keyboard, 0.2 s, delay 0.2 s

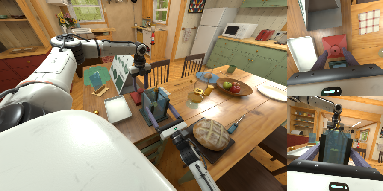R 75 391 360, -43 -17 89, 90 0 44, 112. L -22 405 535, 0 100 0, 90 0 45, 64. Base. Head 45 41. Camera 502, 0 66 75, 100 0 0

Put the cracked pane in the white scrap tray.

R> x7 L> d1 r19 s2
